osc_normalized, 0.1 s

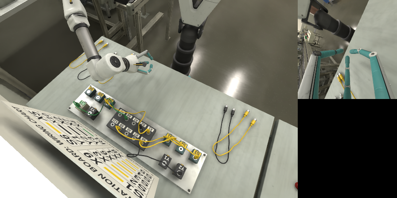R 291 -126 70, -76 21 -62, 59 -16 -79, 21, tips 0 -22 199, 13 8 200, -12 7 199. Base. Camera 772 121 688, -40 -22 -89, -45 89 -2

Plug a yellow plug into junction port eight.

[0.000, 0.000, 0.000, 0.000, 0.000, 0.000, 0.76, 0.000, 0.000, 0.000, 0.000, 0.000, 0.000, 0.000, 0.000, 0.000, 0.000, -0.163, 0.000]
